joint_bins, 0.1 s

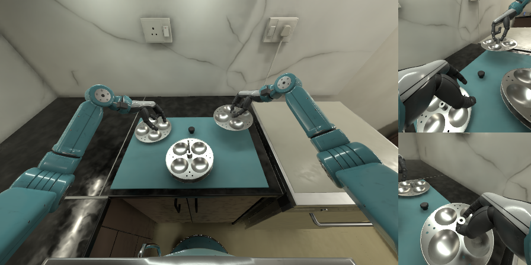R joints 62 27 -33 67 74 -72 3, 623 -161 120, -20 46 -87, 92 40 0, 7, tips 15 30 124, 16 60 125, 7 44 63. L joints 49 30 -22 87 71 -79 7, 556 168 113, -23 -45 -86, -89 45 0, 25, tips 15 -19 124, 16 -74 125, 7 -43 74. Torso joints 306. Base. Head 0 48. Camera 148 0 510, 67 0 -74, 0 -100 0

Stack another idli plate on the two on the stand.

134 129 129 135 128 121 138 0 128 128 128 128 128 128 128 128 128 126 130 130 127 121 134 137 66 128 128 128 128 128 128 128 128 128 128 128 128 128 128 128
